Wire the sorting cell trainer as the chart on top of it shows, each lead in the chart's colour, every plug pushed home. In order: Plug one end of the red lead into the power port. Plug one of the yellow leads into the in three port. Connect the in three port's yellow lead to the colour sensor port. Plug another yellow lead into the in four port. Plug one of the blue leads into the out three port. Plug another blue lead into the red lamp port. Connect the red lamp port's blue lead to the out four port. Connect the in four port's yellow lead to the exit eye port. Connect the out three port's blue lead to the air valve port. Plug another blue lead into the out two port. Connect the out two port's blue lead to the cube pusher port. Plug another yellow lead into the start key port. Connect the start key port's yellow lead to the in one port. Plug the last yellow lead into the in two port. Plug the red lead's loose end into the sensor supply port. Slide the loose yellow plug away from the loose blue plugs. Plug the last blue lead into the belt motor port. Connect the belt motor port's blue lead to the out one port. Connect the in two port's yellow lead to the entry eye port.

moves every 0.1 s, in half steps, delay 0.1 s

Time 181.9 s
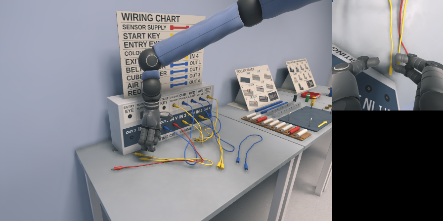C521 R488613433499600498468498405029t500473658i515525659m485525659e584477454

R502496502502500500500
R502498500i500505502
R502498500m500502501
hold
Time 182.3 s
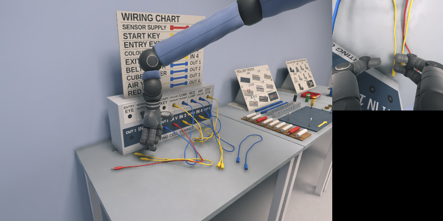C521 R489613434499600499468499405031t500472659i515526660m485526660e584476454

hold
hold
R495496490
R489494485
R479494472502494500500
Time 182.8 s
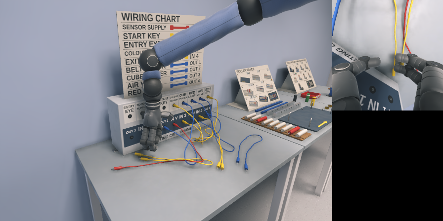C521 R488613433499600499468499405032t500472659i515526660m485527660e583477454

R473494464502490500500
R468496457502488498500
R468498459502486498500
R475498468500488500500
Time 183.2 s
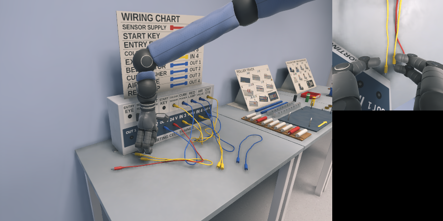C521 R482612426500600500475500403032t500472659i515526660m485527660e575477450

R484498481500490500500
R495498490
R497498494
R500498496
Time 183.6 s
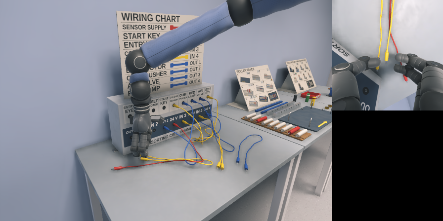C521 R480613423500600500481500402032t500472659i515526660m485527660e573477449

hold
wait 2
R504502498502500498500t500507500i500495500m500495500
R510510497503500494500e479502490
R516522495503502490500m500495500
